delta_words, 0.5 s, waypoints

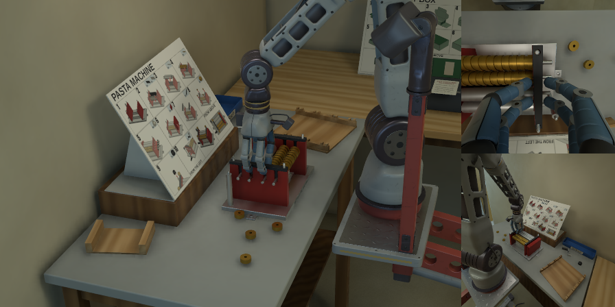R 30 858 1575, -1 100 -2, -34 -2 -94, 18, tips 18 -17 146, 18 17 146, -18 17 146, -18 -17 146. Base. Camera 976, -2 46 89, 100 5 0

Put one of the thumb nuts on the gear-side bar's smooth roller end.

R left 3 up 44 near 20 tipnear 2 cw 4 tipright 3 open 2t500499500i500500500m500501501r500499501 B500500500
